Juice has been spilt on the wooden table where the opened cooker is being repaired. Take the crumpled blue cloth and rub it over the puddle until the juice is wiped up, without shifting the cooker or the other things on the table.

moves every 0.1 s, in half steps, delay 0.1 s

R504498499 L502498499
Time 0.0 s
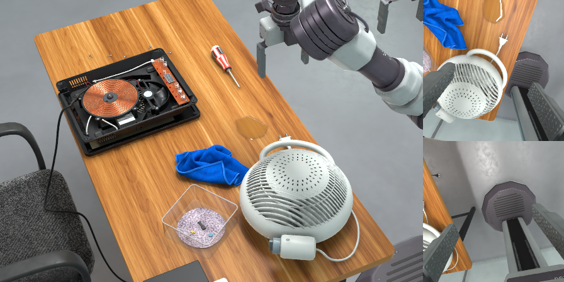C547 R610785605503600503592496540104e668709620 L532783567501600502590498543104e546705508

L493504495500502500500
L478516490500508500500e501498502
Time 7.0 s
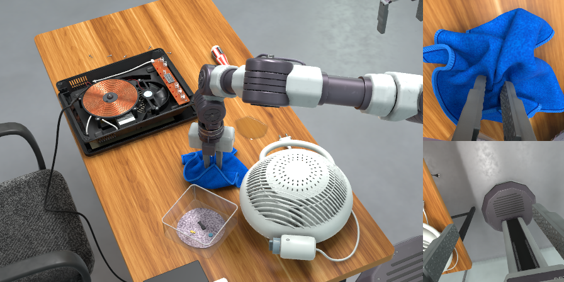C547 R610785605503600503592496540104e669709620 L487856552502600501599498484016e521745515

L503496497500500500492
L503496497500500500494
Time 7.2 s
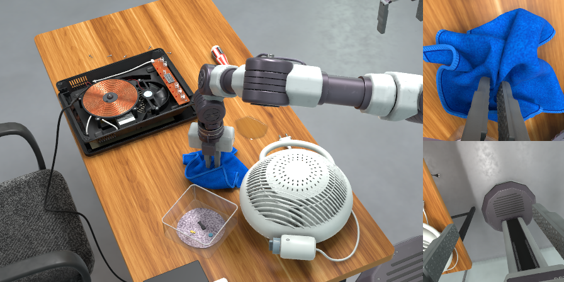C547 R610785605503600503592496540104e669709620 L487856552502600501599498484010e521745515

L503498497500500500495
hold
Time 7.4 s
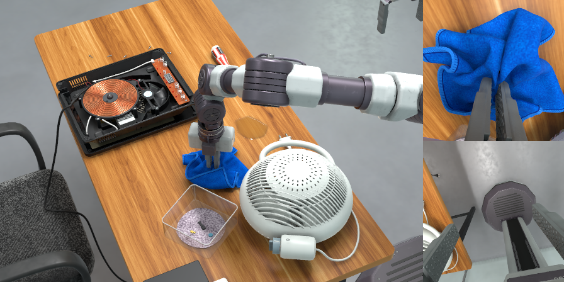C547 R610785605503600503592496540104e669709620 L487856552502600501599498484008e521745515

L503498500
hold
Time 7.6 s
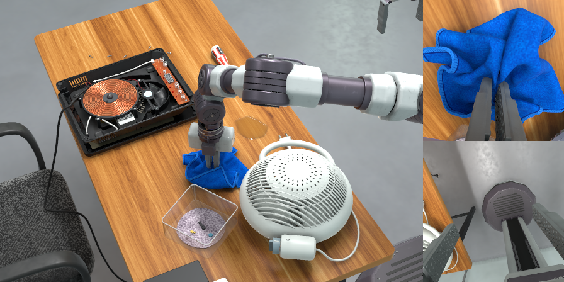C547 R610785605503600503592496540104e669709620 L487856552502600501599498484008e521745515

hold
hold
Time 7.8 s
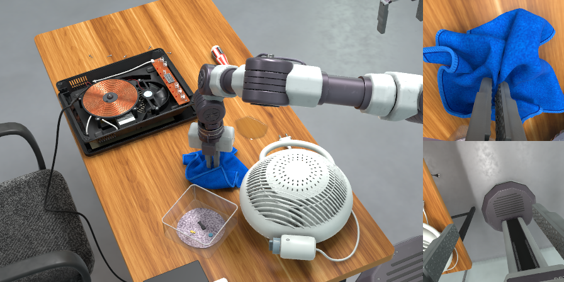C547 R610785605503600503592496540104e669709620 L487856552502600501599498484008e521745515

hold
hold
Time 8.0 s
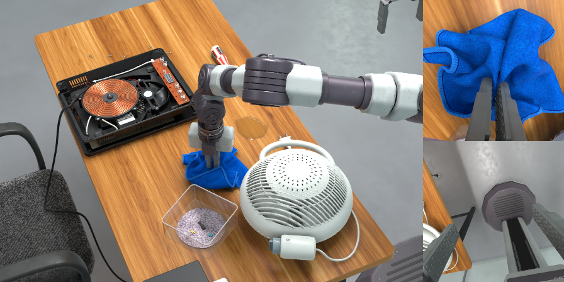C547 R610785605503600503592496540104e669709620 L487856552502600501599498484008e521745515

L505496496
L505494496
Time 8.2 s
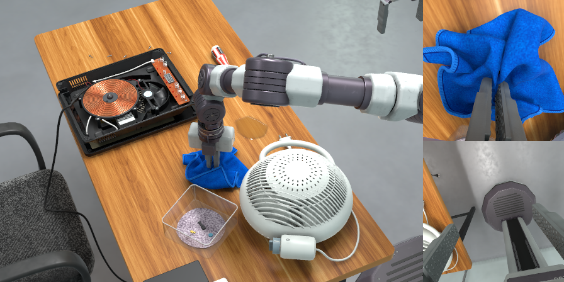C547 R610785605503600503592496540104e669709620 L487856552502600501599498484008e521745515

hold
hold
